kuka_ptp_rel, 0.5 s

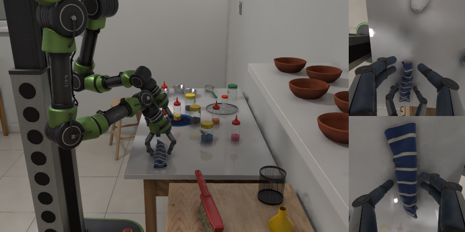R joints -49 -12 113 -27 -72 -134, 345 10 24, -2 -1 -100, -100 -8 2, 55, tips 0 -37 146, 12 36 147, -12 36 147. L joints -26 -29 134 -20 -71 -149, 325 144 85, 0 0 -100, 100 8 0, 44, tips 0 31 145, 12 -30 147, -12 -30 147. Torso joints 618. Base. Camera 507 -1347 728, -7 93 -37, 100 7 -1

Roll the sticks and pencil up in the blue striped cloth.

R: PTP_REL {A1 0.01, A2 -0.07, A3 -0.65, A4 -0.11, A5 0.64, A6 0.34}
R: GRIP(54.5)
R: SET_thumb({thumb_x 0.0, thumb_y 1.0, thumb_z 0.0})
L: GRIP(43.7)
